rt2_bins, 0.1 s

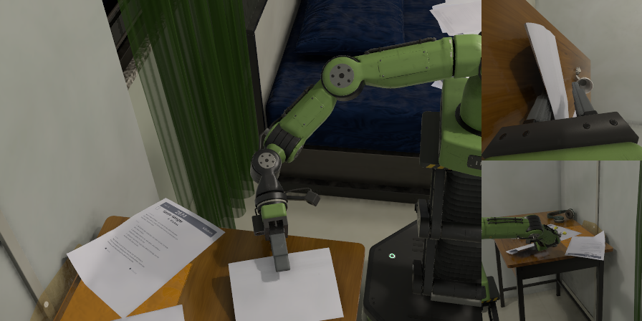R 426 -399 797, 86 30 -42, 40 14 91, 40. Camera 1195 -177 1832, -70 -25 -67, -24 97 -11

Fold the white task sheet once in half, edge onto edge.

0 118 125 127 126 131 128 146
